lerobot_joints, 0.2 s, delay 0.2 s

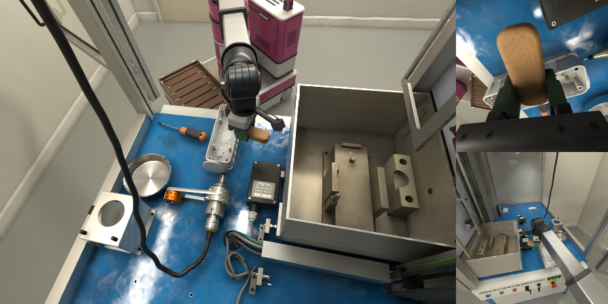R joints -60 101 274 210 0 -101 -62, 438 874 110, 1 0 -100, 85 53 0, 35. Camera 669 1235 697, -22 -48 -85, -83 55 -9
{"j1.pos": -60.3, "j2.pos": 101.0, "j3.pos": 273.5, "j4.pos": 209.8, "j5.pos": -0.2, "j6.pos": -100.8, "j7.pos": -61.7, "grip.pos": 37}

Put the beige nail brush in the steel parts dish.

{"j1.pos": -55.2, "j2.pos": 101.6, "j3.pos": 280.6, "j4.pos": 218.5, "j5.pos": 0.1, "j6.pos": -101.4, "j7.pos": -51.8, "grip.pos": 0}
